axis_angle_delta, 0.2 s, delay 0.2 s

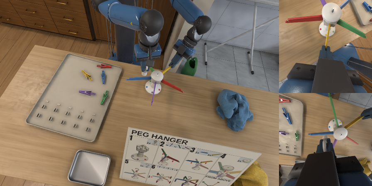R 480 -36 1006, 6 2 -100, 2 100 2, 11. L 436 135 926, 26 -47 -84, -88 -48 -1, 4. Camera 852 -205 1556, -41 19 -89, 24 97 9

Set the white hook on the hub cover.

right position: 1.0 6.4 0.1; rotation: -0.07 0.13 0.99 20.0; gripper: 0.0
left position: 0.0 0.0 0.0; rotation: 0.02 -0.70 0.72 0.2; gripper: 0.0
